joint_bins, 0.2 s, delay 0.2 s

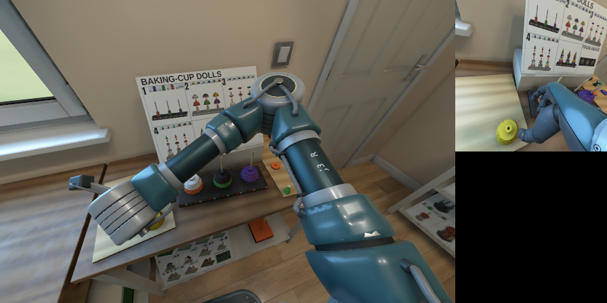R joints 105 7 -100 125 -118 98 -26, 407 119 879, 17 29 -94, 87 -49 0, 44, tips 15 7 125, 15 88 126, 6 44 75, -10 40 66, -22 39 59. Torso joints 556. Base. Head -14 43. Camera 133 -22 1282, 71 -18 -68, -25 -97 0

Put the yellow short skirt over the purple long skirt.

120 118 120 121 120 126 134 117 128 128 128 128 128 128 128 128 128 128 128 128 128 128 128 128 128 128 128 128 128
